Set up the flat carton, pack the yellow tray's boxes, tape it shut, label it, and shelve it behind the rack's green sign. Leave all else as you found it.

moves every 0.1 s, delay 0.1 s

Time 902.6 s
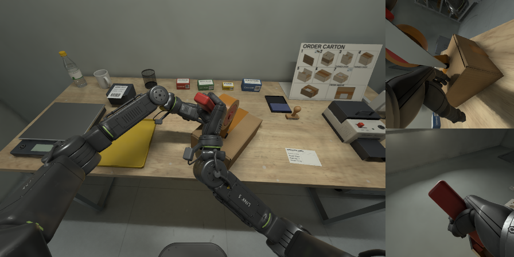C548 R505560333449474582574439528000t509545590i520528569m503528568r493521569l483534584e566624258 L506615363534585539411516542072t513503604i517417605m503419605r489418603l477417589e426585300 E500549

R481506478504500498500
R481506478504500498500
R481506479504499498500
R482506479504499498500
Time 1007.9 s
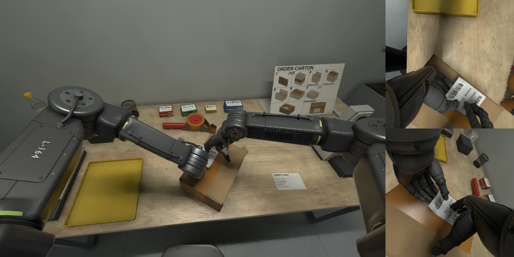C548 R526632329527595481424533556081t513489603i517588605m504590605r490590602l476588586e599565296 L510633325546554570545417534026t512480604i517441605m504441605r489441602l477439592e438556311 E500549

R498508495 L499500499
R498507496 Li500501500
R498506497
R499506498 Li500501499
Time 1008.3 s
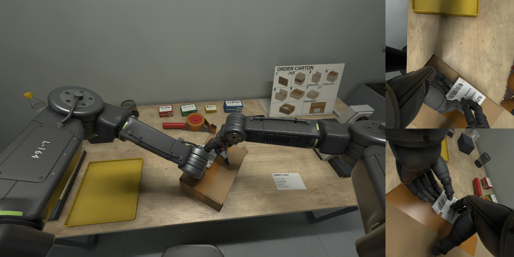C548 R525634328526595481424532556081t513489603i517588605m504590605r490590602l476588586e599567296 L510633325546554570545417534026t512480604i517441606m504441605r489441602l477439592e438556311 E500549

R499505498
R500504498
R500504498
R500504498
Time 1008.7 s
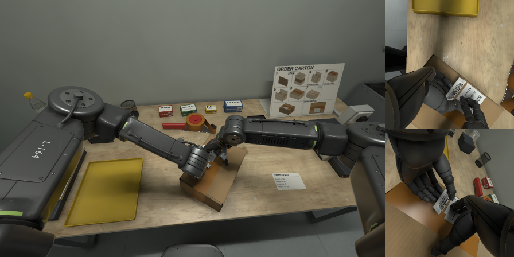C548 R525636328526595482424532556081t513489603i517588605m504590605r490590602l476588586e598568296 L510633325546554570545417534026t512480604i517441605m504441605r489441602l477439592e438556311 E500549

R500505498
hold
hold
Rm500501501
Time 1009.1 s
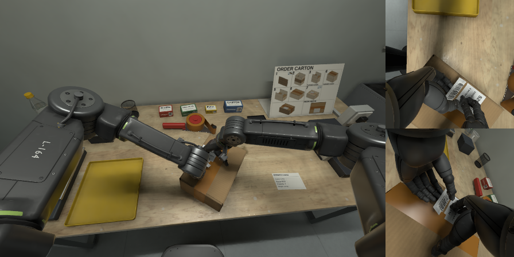C548 R525636329525595482423531556081t513489603i517588605m503589605r490590602l476588586e599568296 L510633325547554570545417534025t512480604i517441605m504441605r489441602l477439592e438557311 E500549

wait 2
Rm500502501
hold
L500499500
Rm500503501
hold
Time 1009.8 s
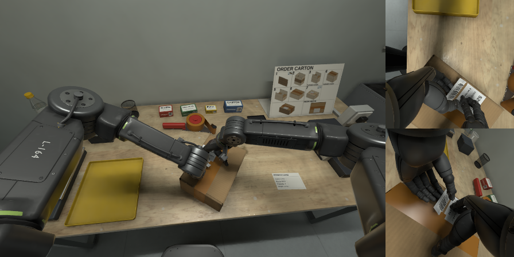C548 R525636329525595483423530556081t513489603i517588605m503589605r490590602l476588586e599568296 L510633326546554570545417534025t512480604i517442605m504441605r489441602l477439592e438556311 E500549

hold
hold
Rm500504500
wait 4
Rm501504500
Rm501505500
hold
hold
Rm500505500
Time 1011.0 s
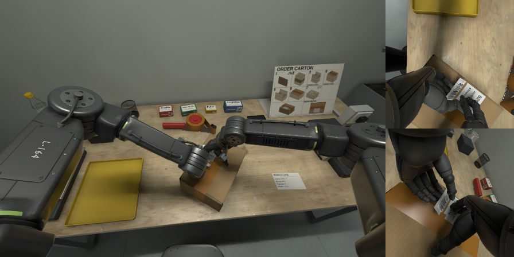C548 R525636329525595483423530556081t513489603i517588605m503589605r490590602l476588586e599568296 L510633326546554570545417534025t512480604i517442605m504441605r489441602l477439592e438556311 E500549

hold
hold
hold
Rm500506500
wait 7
Rm500506499
hold
Rm500507499
hold
hold
R500504499
hold
hold
hold
hold
Rm500507500
hold
hold
hold
hold
hold
Rm500508499 L499499499
L499499498
L498499497
L498499496
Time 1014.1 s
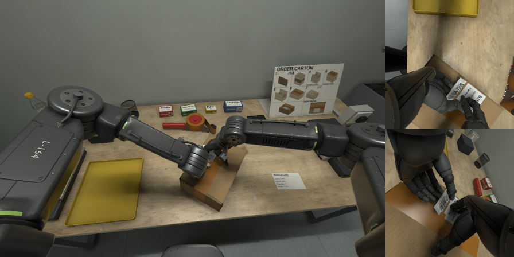C548 R525636329525595483423530556081t513489603i517588605m504589606r490590602l476588586e599568296 L510633325546554570545417534025t512480604i517442605m504441605r489441602l477439592e438556311 E500549

L497499496
Rm499508499 L497499496
L497500496
L497500496
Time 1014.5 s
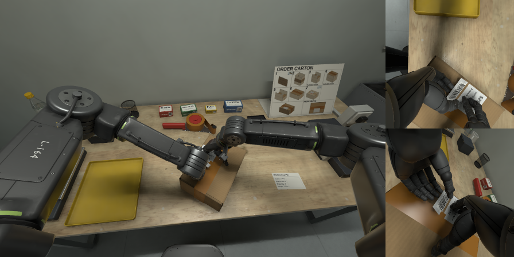C548 R525636329525595483423530556081t513489603i517588605m503589605r490590602l476588586e599568296 L509633324547554570545417534025t512480604i517442605m504441605r489441602l477439592e437556311 E500549

L498500496
L498500497
Rm500509498
hold
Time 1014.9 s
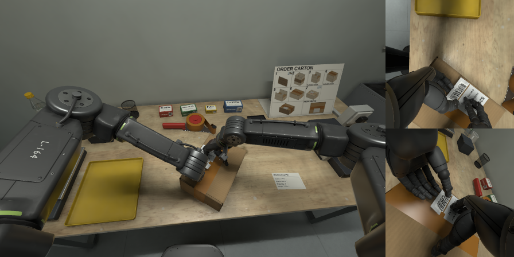C548 R525636329525595483423530556081t513489603i517588605m503589605r490590602l476588586e599568296 L509633323546554570545417534025t512480604i517442605m504441605r489441602l477439592e437556311 E500549

L499500499
hold
L499500499
hold
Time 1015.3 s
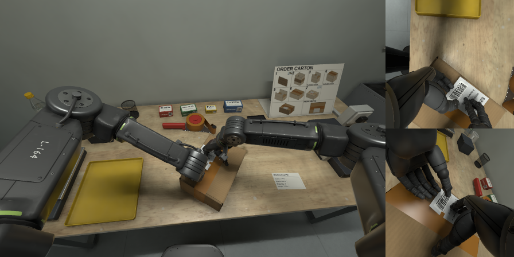C548 R525636329525595483423531556081t513489603i517588605m504590605r490590602l476588586e599568296 L508633323546554570545417534025t512480604i517442605m504441605r489441602l477439592e437556311 E500549

hold
Rm499508499
hold
hold
hold
hold
hold
hold
Rm499509499
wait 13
Rm500509500
hold
hold
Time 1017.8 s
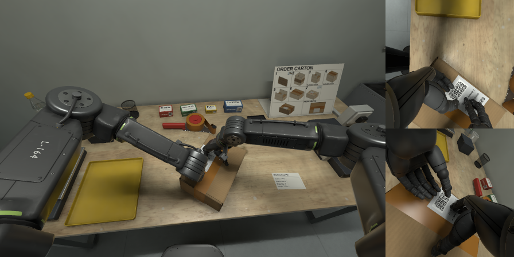C548 R525636329525595483423530556081t513489603i517588605m503589606r490590602l476588586e599568296 L509633323546554570545417534025t512480604i517442605m504441605r489441602l477439592e437556311 E500549

hold
Rm499509498
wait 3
Rm499509498
hold
hold
L498497499
L496493499
L491489499
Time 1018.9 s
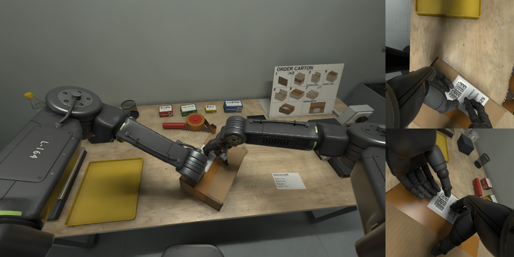C548 R525636329525595483423530556081t513489603i517588605m503590605r490590602l476588586e599568296 L508632323546554570545417534025t512480604i517442605m504441605r489441602l477439592e437556311 E500549

L487486500
L482486500500499500500
L478487500500498500500
L473489503500496500500
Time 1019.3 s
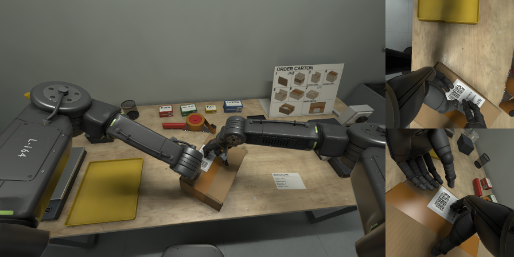C548 R525636329525595483423530556081t513489603i517588605m503590605r490590602l476588586e599568296 L503628323546554570545417534025t512480604i517442605m504441605r489441602l477439592e431552310 E500549

Rm500509498 L468490509500495500500
R499504498 L463492516500494500500
R497504496 L459492522500494500500
R495503493 L454492528500494500500
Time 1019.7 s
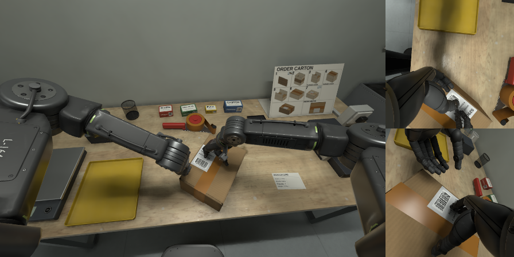C548 R525636329525595483423531556081t513489603i517588605m503590605r490590602l476588586e599568296 L492625327542554573543417537025t512480604i517442605m504441605r489441602l477439592e421549307 E500549

R494503490 L450491531500494500500
R493503488 L454492529500495500500
R492503487 L461494524500496500500
R492503487m503506500 L475497515
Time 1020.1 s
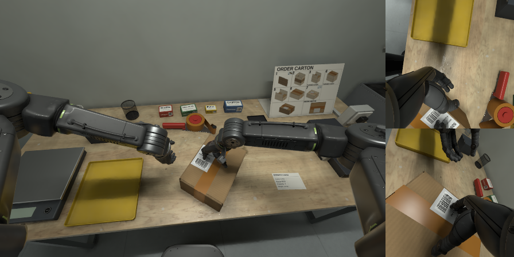C548 R523636326525595483424531557081t513489603i517588605m501594604r490590602l476588586e598568296 L477622337538554575540417540025t512480604i517442605m504441605r489441602l477439592e409545300 E500549

R493503487m504504500
R494503487m504502501 L496499502
R494503487m505499501
R494503487m505497502
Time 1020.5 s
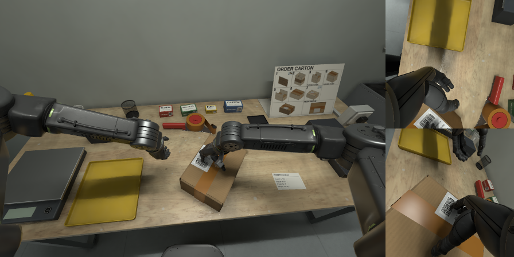C548 R521636323525595483424531557081t513489603i517588605m501597604r490590602l476588586e598569296 L474622339537554575540417540025t512480604i517442605m504441605r489441602l477439592e406545298 E500549

R493503487m505495502
R494503489m505494502
R495503490m505494502
Rm505494502
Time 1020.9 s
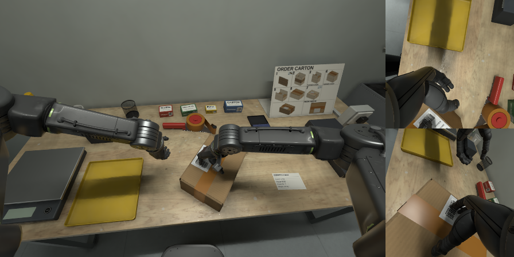C548 R519635320525595483424531557081t513489603i517588605m503594604r490590602l476588586e597570296 L474622339537554576540417540025t512480604i517442605m504441605r489441602l477439592e407545298 E500549

Rm504494502 L500500499
hold
R501503496m502495501
Rm501495501
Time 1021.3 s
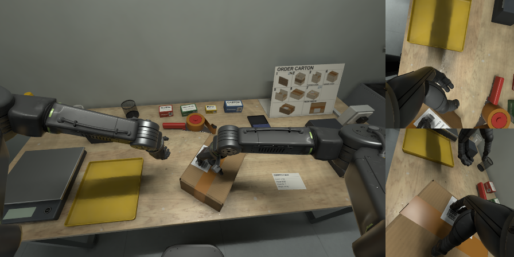C548 R519636319525595483424531557081t513489603i517588605m506591605r490590602l476588586e597570297 L474622339537554576540417540025t512480604i517442605m504441605r489441602l477439592e407545298 E500549

hold
Rm500496501
hold
Rm499496501
L501499499
Rm499496501
Rm499496501
Rm499496501
L501500499
Rm498497501
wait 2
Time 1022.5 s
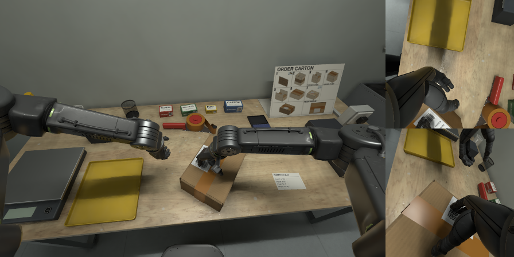C548 R519636319526595482423531556081t513489603i517588605m503589605r490590602l476588586e597570297 L474622339537554576540417540025t512480604i517442605m504441605r489441602l477439592e407545299 E500549

hold
hold
Rm499498501
hold
hold
Rm498499501
hold
hold
Rm499500501
hold
hold
hold
R502503499
Rm498501501
hold
hold
hold
hold
Rm499502500
hold
hold
Rm498503499
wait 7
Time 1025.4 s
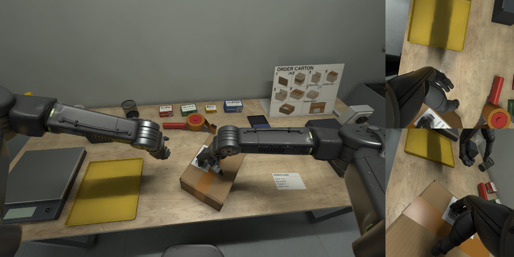C548 R519636319526595482423531556081t513489603i517588605m503589605r490590602l476588586e597570297 L474622339537554576540417540025t512480604i517442605m504441605r489441602l477439592e407545299 E500549

R498502500m498503500
R495503501
R492503503
R490502505m499506500
R491502507
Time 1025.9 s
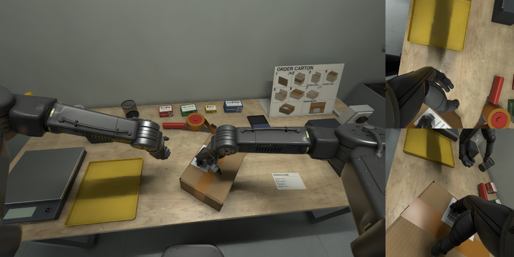C548 R516636320526595482423532556081t513489603i517588605m502584606r490590602l476588586e594570298 L474622339537554576540417540025t512480604i517442605m504441605r489441602l477439592e407545299 E500549

R493502508m500510499
R495502509m500511499
R497502511m500513499
R500502514m500513498e494497505
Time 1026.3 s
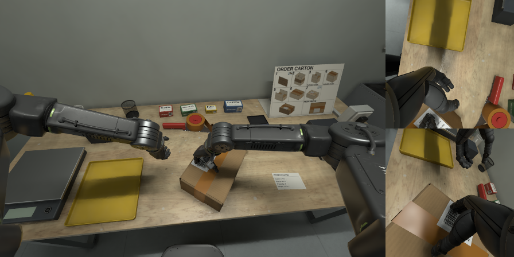C548 R515636323526595482423532556081t513489603i517588605m503585606r490590602l476588586e592571300 L474622339537554576540417540025t512480604i517442605m504441605r489441602l477439592e407545299 E500549

R503503516m500513498 Le502497501
R506503518m499513497
R508503519
R510503519m497510498
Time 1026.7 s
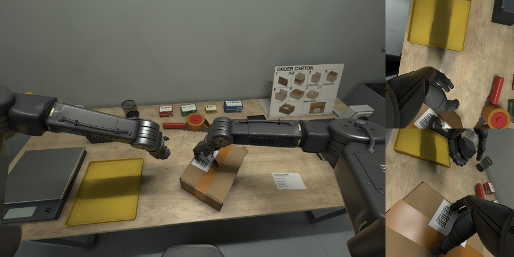C548 R516636329526595482423531556081t513489603i517588605m505593604r490590602l476588586e592569301 L474622339537554576540417540025t512480604i517442605m504441605r489441602l477439592e407544299 E500549

R512503518m496507499
R514503517m496504500
R514501515m497498501
R514501512m497496501
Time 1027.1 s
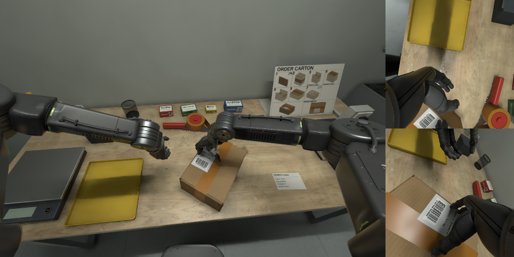C548 R519636334526595482423531556081t513489603i517588605m504599603r490590602l476588586e593569300 L474622339537554576540417540025t512480604i517442605m504441605r489441602l477439592e407544299 E500549

R514501509m497493502
R515501506m498492502
R515501503m498489503
R516501500m498487503
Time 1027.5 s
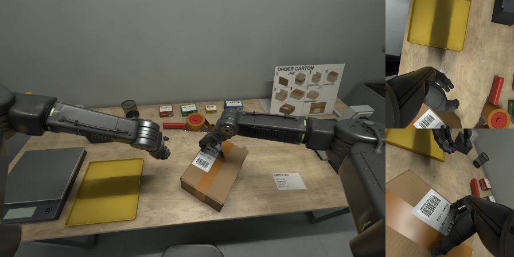C548 R523636337526595482423531556081t513489603i517588605m503598603r490590602l476588586e595568299 L474622339537554576540417540025t512480604i517442605m504441605r489441602l477439592e408544299 E500549

R516501497m498487503
R517502494m499487503
R517502491m499488502
R517501489m501489502
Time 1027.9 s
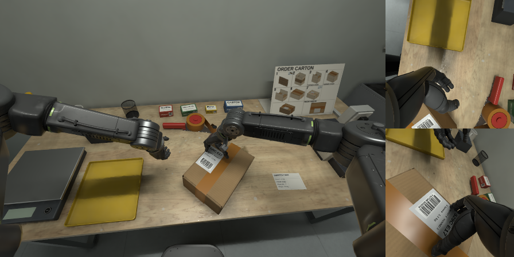C548 R528636336526595482423531556081t513489603i517588605m501592605r490590602l476588586e598568296 L474622338537554575540417540025t512480604i517442605m504441605r489441602l477439592e407544298 E500549

R516501486m501489502
R513501486m502489501
R510501486
R507501487m502492501
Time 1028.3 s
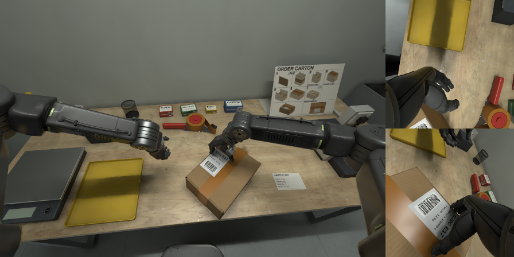C548 R532636332526595482424532556081t513489603i517588605m501587605r490590602l476588586e602567293 L474622338537554575540417540025t512480604i517442605m504441605r489441602l477439592e407544298 E500549

R504501486m502494501
R502500485m503495501
R499500483
R496500482m503495501
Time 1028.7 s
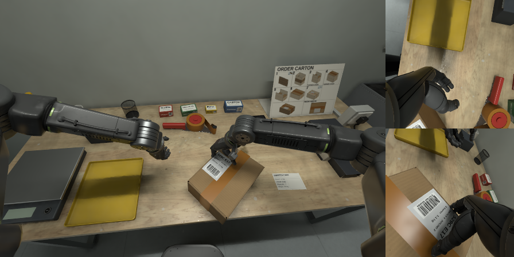C548 R533636328526595482424532556081t513489603i517588605m503587606r490590602l476588586e604567291 L474622338537554575540417540025t512480604i517442605m504441605r489441602l477439592e407544298 E500549

R492500481m503496501
R489500480e496500504
R487500480m502497501
R487500480
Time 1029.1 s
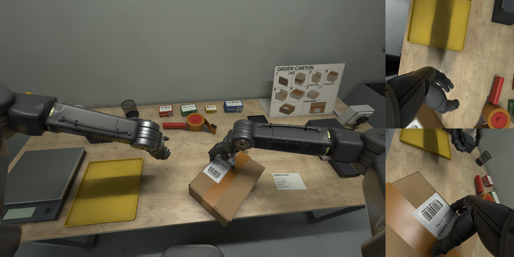C548 R530636323526595482424532556081t513489603i517588605m504589606r490590602l476588586e604567292 L474622338537554575540417540025t512480604i517442605m504441605r489441602l477439592e407544298 E500549

R487500480
R488500481
R488500482m501496500
R491500484
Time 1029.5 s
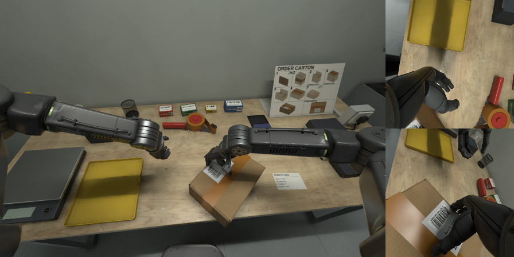C548 R526635318526595482424532556081t513489603i517588605m504590605r490590602l476588586e602568293 L474621338537554576540417540025t512480604i517442605m504441605r489441602l477439592e407544298 E500549

R494500485
R499497488m502494501
R503493490
R506488491m501494501
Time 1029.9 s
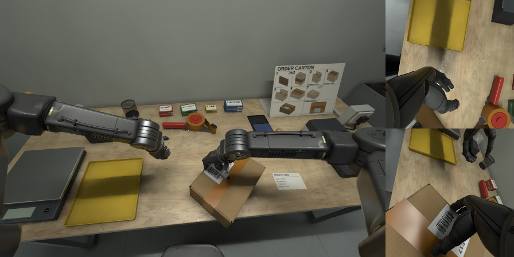C548 R524635314526595482424532556081t513489603i517588605m505587606r490590602l476588586e602569293 L474621338537554576540417540025t512480604i517442605m504441605r489441602l477439592e407544298 E500549

R508486492m499500500
R514485490m498504499
R521484489
R531483485
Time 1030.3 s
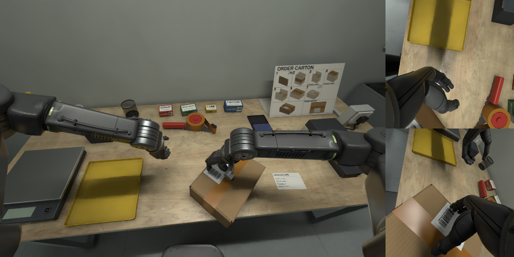C548 R529630311526595482424532556081t513489603i517588605m504588605r490590602l476588586e607566290 L474621339537554575540417540025t512480604i517442605m504441605r489441602l477439592e407544298 E500549

R540482481
R549480477m500501500
R554479474
R550482476
